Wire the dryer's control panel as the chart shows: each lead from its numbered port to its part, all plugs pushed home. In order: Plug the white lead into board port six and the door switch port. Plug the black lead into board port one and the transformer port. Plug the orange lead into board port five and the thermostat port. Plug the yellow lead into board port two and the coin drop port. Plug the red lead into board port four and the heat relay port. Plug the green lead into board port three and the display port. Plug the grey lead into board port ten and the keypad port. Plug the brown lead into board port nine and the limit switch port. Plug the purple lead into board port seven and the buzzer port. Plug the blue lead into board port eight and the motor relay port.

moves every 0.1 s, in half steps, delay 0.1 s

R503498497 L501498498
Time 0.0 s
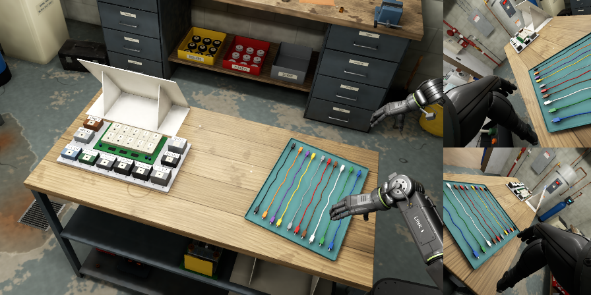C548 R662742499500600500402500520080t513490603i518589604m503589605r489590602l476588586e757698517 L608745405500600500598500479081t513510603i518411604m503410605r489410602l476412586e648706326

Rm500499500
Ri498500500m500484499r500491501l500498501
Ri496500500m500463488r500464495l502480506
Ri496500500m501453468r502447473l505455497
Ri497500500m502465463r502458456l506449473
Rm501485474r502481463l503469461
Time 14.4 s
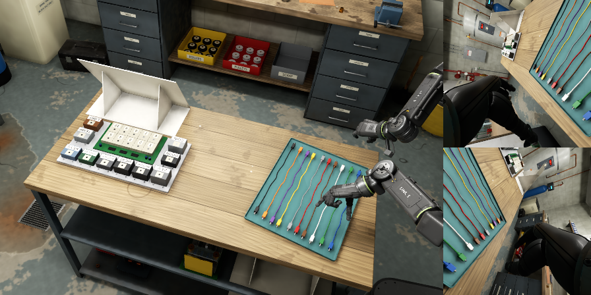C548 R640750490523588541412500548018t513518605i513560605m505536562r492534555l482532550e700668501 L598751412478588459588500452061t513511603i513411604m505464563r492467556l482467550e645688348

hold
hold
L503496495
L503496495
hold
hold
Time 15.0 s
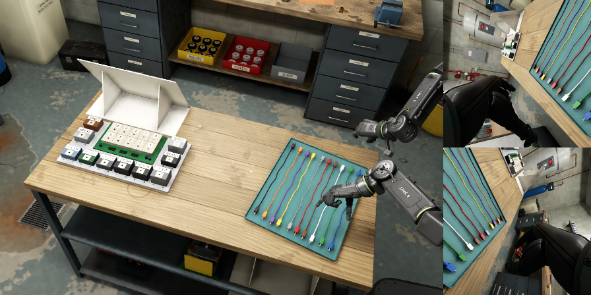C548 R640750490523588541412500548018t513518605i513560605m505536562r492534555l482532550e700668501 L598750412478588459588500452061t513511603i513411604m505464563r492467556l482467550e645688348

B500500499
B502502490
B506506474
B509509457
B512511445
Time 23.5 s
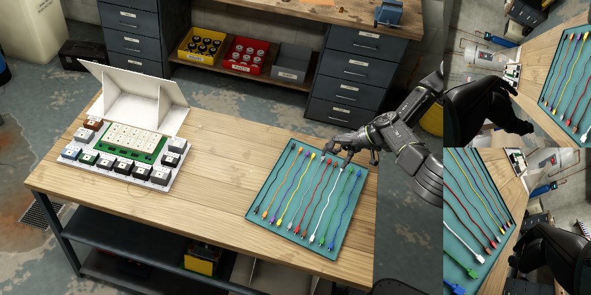C548 R633768492520591536412500548003t513528603i514551604m505537561r492534555l482533549e695680498 L599729444468588465573500432038t513496605i513428605m505464563r492467556l482467550e626660373

R507542496514500492500 L490594430500484500500t500489500i500512500
R508542498515500494500 L491596428500484500500t500491500i500505500
R508542498514498492500 L493596427500484500500t500496500i500504500
R507540496516498492500 L493596427500484500500t501492498i501511497m500500499r500499499l500500499
R507538496516500492500 L492598430500484500500t500499500i500502500m501500500r500499500
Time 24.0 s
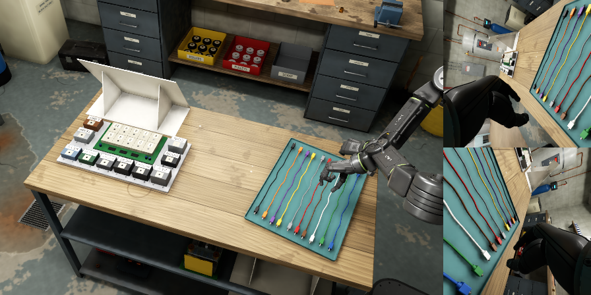C548 R634776492524586544412500547011t512523605i513556606m505537562r492534555l482533550e692686493 L596748431472588462580500440015t513480605i513441605m505464563r492467556l482467550e623670367

R504538495516500492500 L489598433498484501500t500494499i500505499
R503534496517500493500 L488598436496486502500t501482495i502514495m500500498r500500498l501499498
R503532496517500493500 L489600442491488505500t500498500i500501500m499500500r500501500l501500500
R503530496515500494500 L493602449487488509500t499506501i499492502
R502530499514500492500e492544468 L497604465478492514500m500500501r500500501e524578544
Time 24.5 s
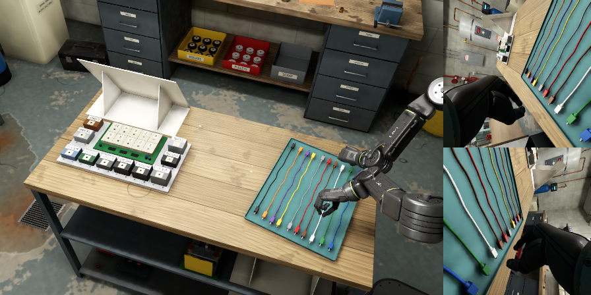C548 R635784491529579553412500547011t512523605i513556606m505537562r492534555l482533550e688694486 L594767418476587458586499449000t514467602i514455602m505464561r492466554l482467549e623682363

R502528499514500492500e495546469 L501600481473494517500l500500501
R501526497514500492500e498544471 L504588495469498519500
R503520496512500493500e500540475 L507570501473500517500
R503516496e504534482 L507550505480500513500e540562545
R501510497505500497500e505526488 L505532502485500510500
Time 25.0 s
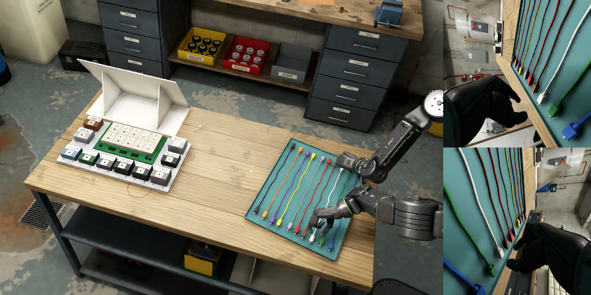C548 R635789491533572561412500548011t512523605i513556606m505537562r492534555l482533550e687702480 L593786413470576443588500453011t512477604i513444605m505464562r492466555l482467550e629698373

Re505518493
R502502499
hold
hold
hold
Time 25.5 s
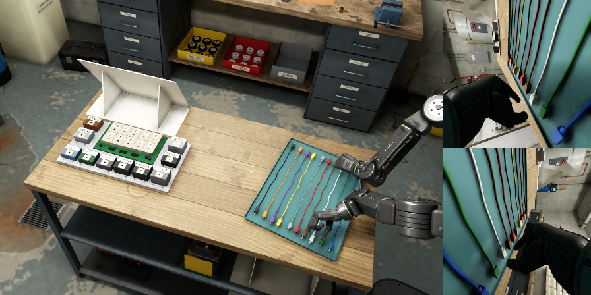C548 R635791491534571562412500548011t512523605i513556606m505537562r492534555l482533550e688705479 L593790413467571438588500453011t512478604i513444605m505464562r492466555l482467550e632703377

hold
hold
L503498501
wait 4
L500500500
R503500501 L501502502e505512497
R505504504501498502500 L500504504e507518496
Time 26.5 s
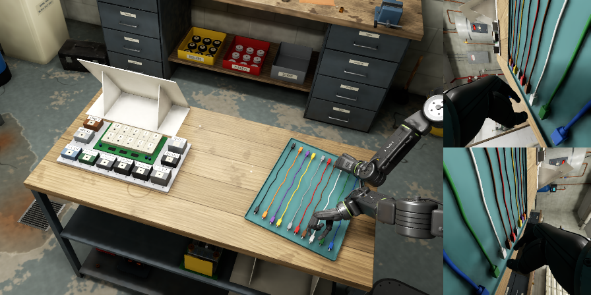C548 R635791491534571562412500548011t512523605i513556606m505537562r492534555l482533550e688705479 L593790414466571438588500453011t512478604i513444605m505464562r492466555l482467550e633703377

R506508506 L501506506e510522497
R505510509 L501510506499502498500
R505508509 L501510506
R505508509 L501512506
R504510507e508516498 L501512506
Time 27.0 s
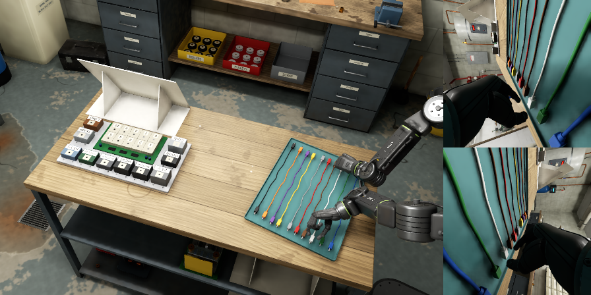C548 R635792493533571563412500547011t512523605i513556606m505537562r492534555l482533550e689706479 L593792415467571438588499452011t512478604i513444605m505464562r492466555l482467550e634706377

R505512504e509520495 L500512504
R504514503e511522494 L502512504
R504514503 L503514501
R503514501 L503514501
R503512501 L502512499
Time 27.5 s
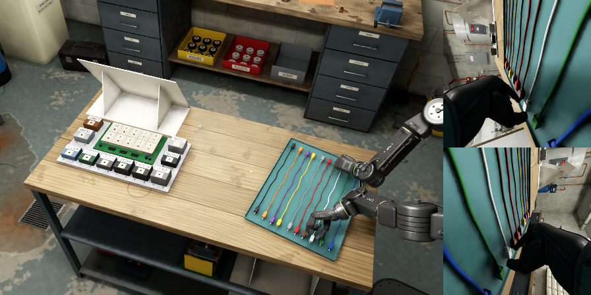C548 R635795494533571563412500547011t512523605i513556606m505537562r492534555l482533550e690709479 L593795416467571438588499452011t512478604i513444605m505464562r492466555l482467550e636709378

R502510499 L502510499e512520498
R504506498 Le511520494
R504504498
hold
hold
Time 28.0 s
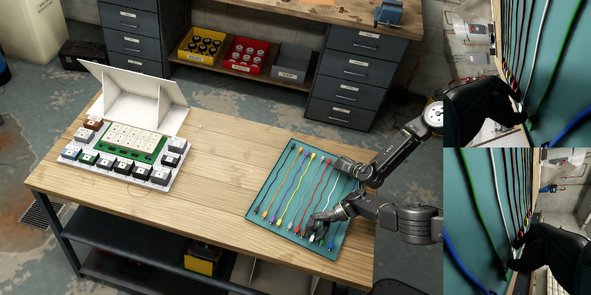C548 R636797494533571563412500547011t512523605i513556606m505537562r492534555l482533550e690711478 L593797416467571438588499452011t512478604i513444605m505464562r492466555l482467550e638712378

hold
hold
hold
hold
hold
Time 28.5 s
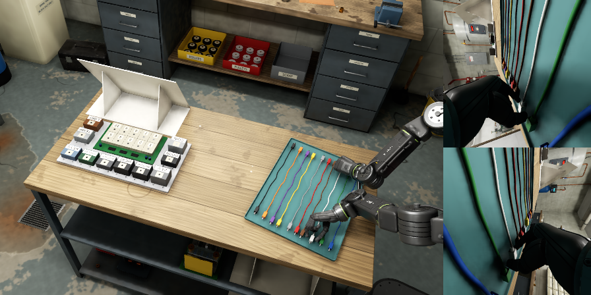C548 R636797494533571563412500547011t512523605i513556606m505537562r492534555l482533550e691711478 L593797416467571438588499452011t512478604i513444605m505464562r492466555l482467550e638712378

Rt500506500i500494500 L502500499t500497500i500504500
R501500497t500507500 Lt500496500
Rt500507500i500493500 L504500498i500504500
Rt500506500i501493500 L504500498t500497500i500505500
Rt501502499i501497499 Lt500497500
Rt502518493i503482492m500500499r500500499l500500499 Lt500497500i500505500
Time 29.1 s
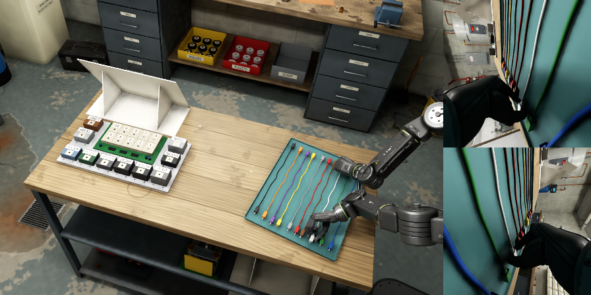C548 R635797494533571563412500547002t512529605i513550607m505537562r492534555l482533550e690711477 L593797416467571438588499452004t513473604i513449605m505464562r492466555l482467550e638712378

Rt505532483i507469481m500500497r500500497l501500498 L502498499t500499500i500501500
Rt504529486i506473485 Lt502486495i503516494m500500499r500500499l500500499
Rt503521491i504480491m500500497l501500498 Lt504471486i506530483m500500497r500500497l500500498
Rm500500497r500500498l501500498 Lt506461476i509537472
Rr500500498 Lm500500497l501500498
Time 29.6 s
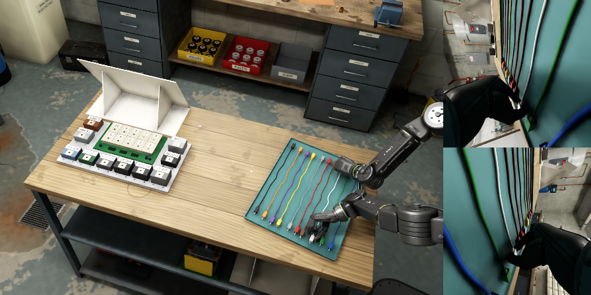C548 R636797494533571563412500547000t512530604i513548605m505537559r492534553l483533548e690711477 L593797416467571438588499452000t512471604i514453605m505464560r492466554l482467549e638712378

Rm500500497r500500498l500500498 Lt507462476i509537472m500500497r500500498l501499498
Lr500500498
Rm500500498r500500498l500500498 Lm500500497r500500498l500500498
Rm500500498r500500498
Lt513463476m500500498r500500498l500500498
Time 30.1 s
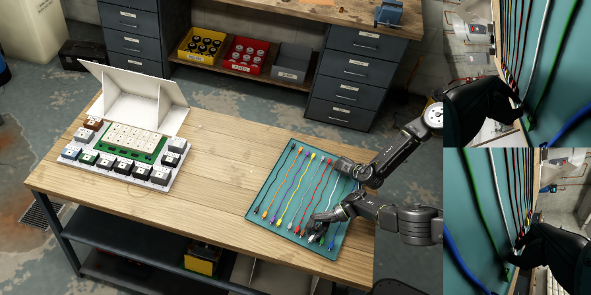C548 R636797494533571563412500547000t512530604i513549605m505537555r492534550l482533545e690711477 L593798416467571438588499452000t507469603i514453605m505463556r492466551l482467546e638712378

Lm500500498r500500498
Rm500501498r500501499l500501499
hold
Lt519466478m500499499r500499499l500499499
hold
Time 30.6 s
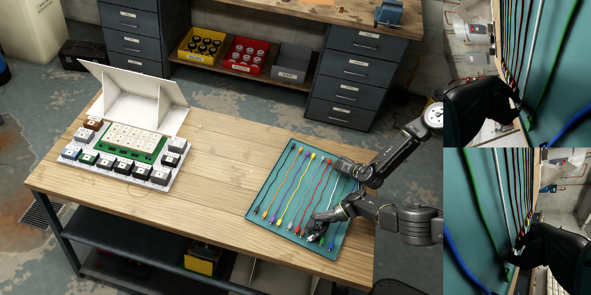C548 R635797494533571563412500547001t513530604i513549605m506538553r492534548l482534544e690711477 L593797416467571438588499452000t499464599i515458603m505463554r492466549l482467544e638712378

Rr499501499l500501499 Lt519475486i505522483m500499499
Lt507489494i499498505r499499499l500499499
Lt502523512i493468521m500502502r499500501l500500501
Lt502518512i494475518m500503510r500501508l500502507
Lt503517509
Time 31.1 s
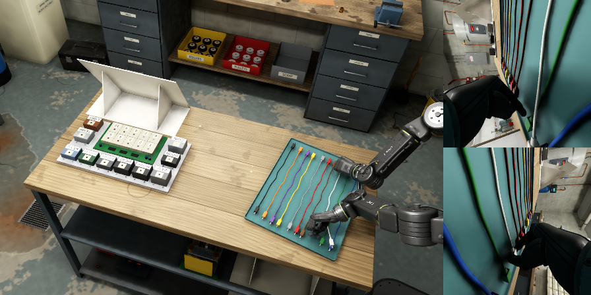C548 R635797494533571563412500547001t513530604i513549605m506538552r491535547l482535543e690711477 L593798416467571438588499452000t509454598i517473597m505462554r491465548l482466544e638712378

hold
Lt504506503
Lt505507504
Lt505505503
Lt508491496i502508496m500500498r500500498l500500499
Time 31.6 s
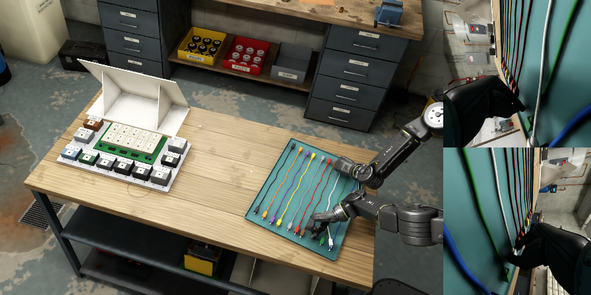C548 R635797494533571563412500547001t513530604i513549605m506538552r491535547l482535543e690711477 L593797416467571438588499452000t507458602i516467602m505463563r492466556l482467550e638712378

Lt510476484i505522484m500500497l501500498
Lt511469476i507529474r500500497
Lt505498500i499498501m500500497l501500498
Lt507491496i500500501m500500498r500500498l500500498
Lt506492498i499498502r500500498
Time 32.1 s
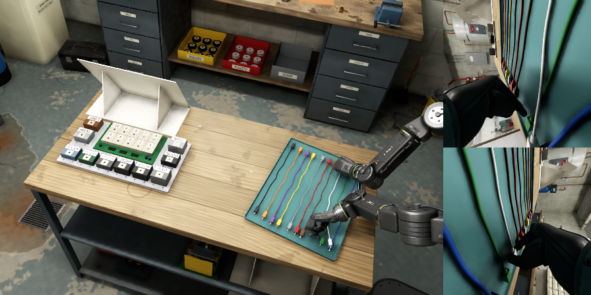C548 R635797494533571563412500547001t513530604i513549605m506538552r491535547l482535543e690711477 L593797416467571438588499452000t507452598i518478595m505461560r492466553l483467548e638712378

Lt506498500i499495503r500499498l500499499
Lt505495498i500502499l500499499
Lt505502502i499494504m500501499
Lt505500501i499495503
Lt505504503i499494503m500502499r500500501l500500501
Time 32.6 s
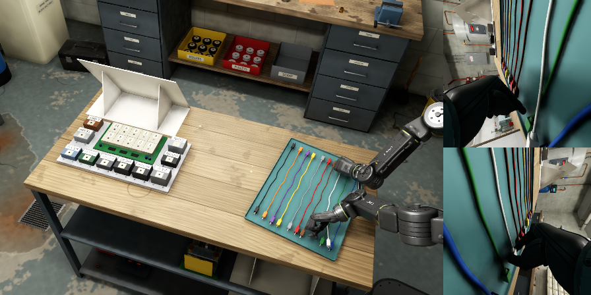C548 R635797494533571563412500547001t513530604i513549605m506538552r491535547l482535543e690711477 L593797416467571438588499452000t508451599i516472599m505460560r492465551l482466546e638712378

Lt505511505i498486506m500502500r500500502l500500502
Lm500503500r500501503l500501503
Lm500502501r500501503
hold
Lm500501501r500500502l500500501
hold
